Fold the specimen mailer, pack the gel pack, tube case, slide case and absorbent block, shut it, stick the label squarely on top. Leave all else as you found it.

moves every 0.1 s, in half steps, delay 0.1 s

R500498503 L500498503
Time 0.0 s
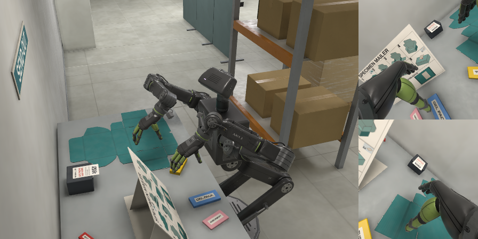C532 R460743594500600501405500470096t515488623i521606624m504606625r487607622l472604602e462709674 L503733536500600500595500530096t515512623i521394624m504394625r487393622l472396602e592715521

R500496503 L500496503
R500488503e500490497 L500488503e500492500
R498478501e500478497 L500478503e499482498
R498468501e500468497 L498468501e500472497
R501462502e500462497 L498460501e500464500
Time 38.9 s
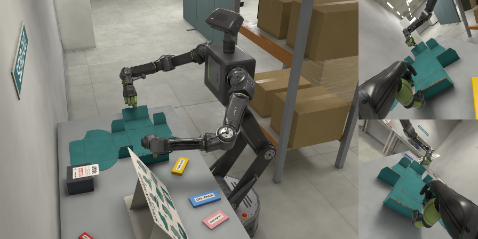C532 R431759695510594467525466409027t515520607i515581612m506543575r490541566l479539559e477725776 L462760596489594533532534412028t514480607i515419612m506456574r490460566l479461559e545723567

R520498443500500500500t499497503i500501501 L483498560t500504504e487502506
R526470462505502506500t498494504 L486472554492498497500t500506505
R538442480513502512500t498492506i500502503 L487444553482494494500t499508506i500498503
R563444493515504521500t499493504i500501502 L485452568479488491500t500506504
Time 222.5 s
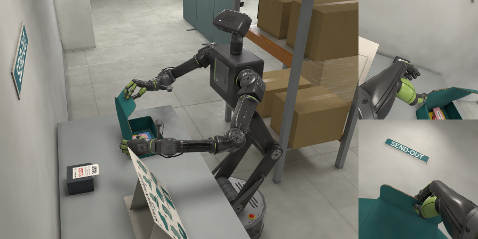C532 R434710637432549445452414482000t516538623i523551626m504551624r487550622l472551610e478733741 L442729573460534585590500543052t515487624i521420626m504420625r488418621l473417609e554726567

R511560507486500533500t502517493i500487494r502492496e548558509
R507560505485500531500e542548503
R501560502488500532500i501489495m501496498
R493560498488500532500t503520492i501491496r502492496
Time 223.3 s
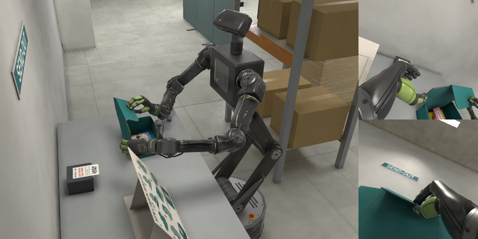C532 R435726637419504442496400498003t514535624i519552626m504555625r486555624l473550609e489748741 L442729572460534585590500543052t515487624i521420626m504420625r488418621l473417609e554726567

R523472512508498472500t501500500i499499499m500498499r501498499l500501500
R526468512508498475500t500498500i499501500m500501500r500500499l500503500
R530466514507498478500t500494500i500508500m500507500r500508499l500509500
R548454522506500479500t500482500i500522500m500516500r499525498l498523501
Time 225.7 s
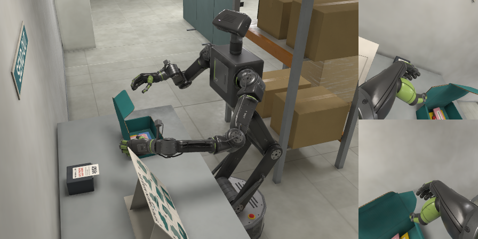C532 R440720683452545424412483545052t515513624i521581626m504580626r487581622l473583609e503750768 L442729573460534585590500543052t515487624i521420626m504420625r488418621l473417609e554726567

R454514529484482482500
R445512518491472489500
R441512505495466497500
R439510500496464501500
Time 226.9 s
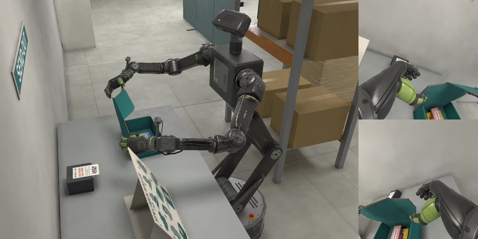C532 R406728685518536408402501482052t515513624i521581626m504580626r487581622l473583609e486731771 L441729577459534585590500543052t515487624i521420626m504420625r488418621l473417609e555727567

hold
R504498502 L505496503
hold
hold
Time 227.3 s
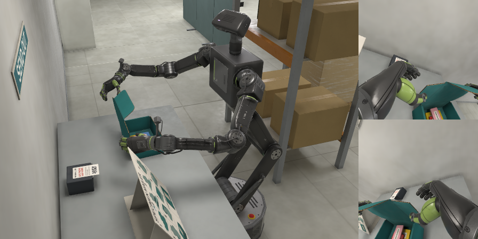C532 R403728681526534410404500473052t515513624i521581626m504580626r487581622l473583609e482731763 L441729578459534585590500543052t515487624i521420626m504420625r488418621l473417609e555727567

hold
R500500497 L502498499
L500498497
R504498499
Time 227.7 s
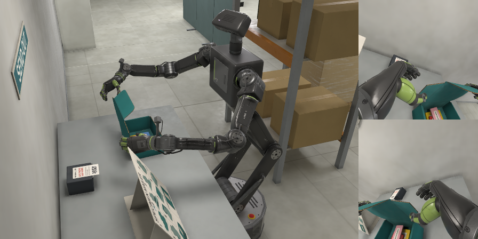C532 R403729681525534410404500473052t515513624i521581626m504580626r487581622l473583609e482731763 L441729578459534585590500543052t515487624i521420626m504420625r488418621l473417609e555727567

L503498500
hold
hold
R507496478 L494498524
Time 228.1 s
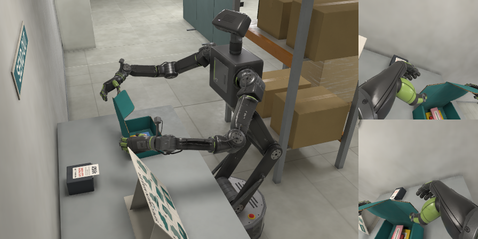C532 R403729681525534410404500473052t515513624i521581626m504580626r487581622l473583609e482731763 L440729578459534585590500543052t515487624i521420626m504420625r488418621l473417609e555727567

R515496456 L487498546
R518494447 L483498554
R515494453 L485496547
R511496470 L492496531
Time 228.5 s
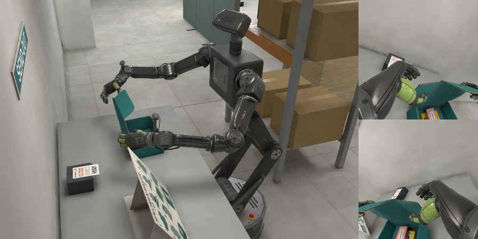C532 R406728672526534410404500473052t515513624i521581626m504580626r487581622l473583609e481731761 L437730586459534585590500543052t515487624i521420626m504420625r488418621l473417609e553728568

hold
hold
Rt500506500i500495500m500494500r500495500l500494500 Lt500495500i500505500m500505500r499505500l500506500
L501498502
Ri500495500m500494500r500495500l500494500 Lt500495500i500505500m500505500r500505500l500506500
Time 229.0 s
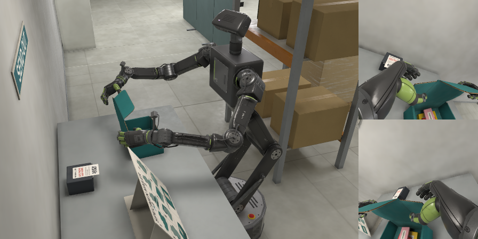C532 R407728669526534410404500473050t515514624i521580626m504579626r488580622l473582609e481732759 L436729589459534585590500543050t515486624i521421626m504421625r488419621l473418609e553728569

Rt500504500i500494500m500494500r500495500l500494500 Lt500496500i500506500m500505500r500505500l500506500
Rt500504500i500494500m500494500r500495500l500494500 Lt500496500i500506500m500505500r500505500l500506500
Ri500494500m500494500r500495500l500494500 Lt500496500i500506500m500505500r500504500l500506500
Rt500504500i500494500m500494500r500495500l500495500 Lt500496500i500506500m500505500r500504500l500505500
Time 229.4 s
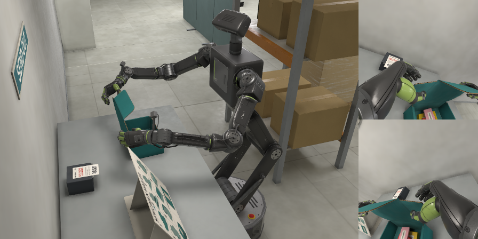C532 R406728669526534410404500473036t515521624i521572626m504571626r488573622l473573609e481732759 L436730589459534585590500543037t515480624i521428626m504428625r487426621l473427609e552728569

Rt500504500i500494500m500494500r500495500l500495500 Lt500496500i500506500m500505500r500504500l500505500
Rt500504500i500494500m500494500r500495500l500495500 Lt500495500i500506500m500505500r500504500l500505500
Rt500505500i500494500m500494500r500495500l500495500 Lt500495500i500506500m500505500r500504500l500505500
Rt500505500i500494500m500494500r500495500l500495500 Lt500495500i500506500m500505500r500504500l500505500
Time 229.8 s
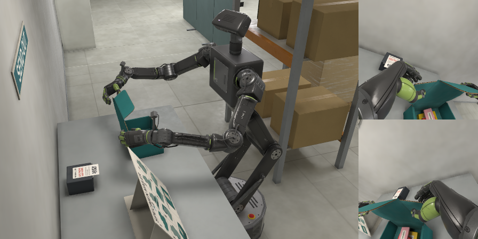C532 R406728669526534410404500473024t515525624i521565626m504564626r488567622l473567609e481732759 L436729589459534585590500543026t515475625i521436626m504434625r487431621l473433609e552728569

Rt500505500i500494500m500494500r500494500l500496500 Lt500495500i500507500m500505500r500504500l500504500
Rt500505500i500494500m500494500r500494500l500496500 Lt500495500i500507500m500505500r500504500l500504500
Rt500505500i500493500m500494500r500494500l500496500 Lt499495500i500507500m500505500r500504500l500504500
Rt500505500i500493500m500494500r500494500l500496500 Lt499495500i500506500m500505500r500504500l500504500
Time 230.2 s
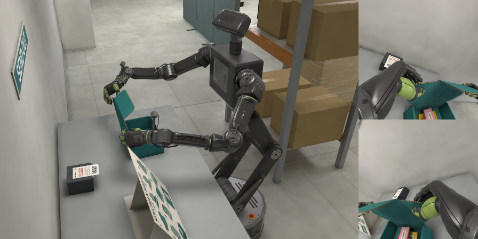C532 R406728669525534410404500473011t515531625i521558626m504556626r488560622l473561609e481732759 L436730589459534585590500543013t516469625i521443626m504440626r487436621l473439609e552728569

Rt500505500m500496499r500494500l500496500 Lt500495500m500505500r500504500l500505500
Rt500505500r500495500l500495500 Lt500494500m500506500r500504500l500505500
Rl500495500 Lt500496500r500504500l500504500
Rt500506498i500494498m501497499r500494500l500493500 Lt501493498i500506498m500501499r500512500l500507500
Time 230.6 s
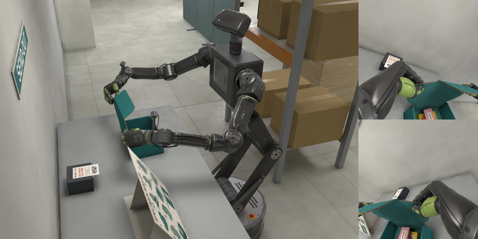C532 R406728669525534410404500473001t515536625i521552626m504551626r487553622l472556609e481732759 L436730589459534585590500543002t515465625i521449626m504447626r487441621l472445609e552728569

Rt501512495i499490496m501495498 Lt501488495i500510496m500501498
R504498502501502502500t501517493i499488495m501494497r501496498 L504498502500498500500t502483493i499512495m500502497
R518496506503516503500i499490496r501496498 L516496507497486500500r501503499
R535496513504528502500t502518493 L531496515494472500500t502480493i499510496m500503499r501502499
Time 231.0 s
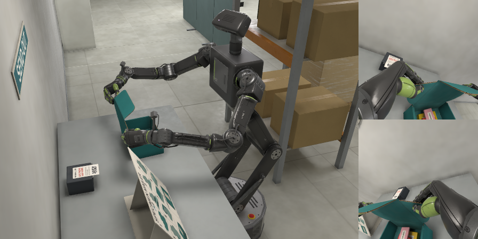C532 R407728669525535410404500473000t515536624i521549625m504550625r487549623l472550609e481732759 L436730589459534584590500544000t515464625i521451625m504449624r487451622l472451609e553728569

R543496510503530503500r500497499 L539496521496470501500m500502500
R539496506503528503500m500495498r501496498 L538498526498474501500
R538498499501528502500 L530498529500474500500
R540498492501530502500e524536498 L526498533497470500500
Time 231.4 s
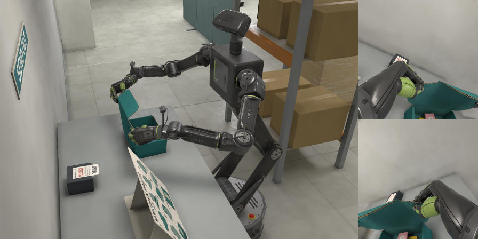C532 R413728672505538407400498494000t515537624i521550625m504550625r487550623l472549609e487732771 L443729592442537573579502562000t515464625i523451625m504450624r487450622l472451609e564726563

R542498488501532502500 L524498537497468500500
R544500483500534500500 L522500541498466501500
R543502482500534500500t501516494i498488495r500498499 L520502541498466501500
R538504480500534500500 L515504539500466500500
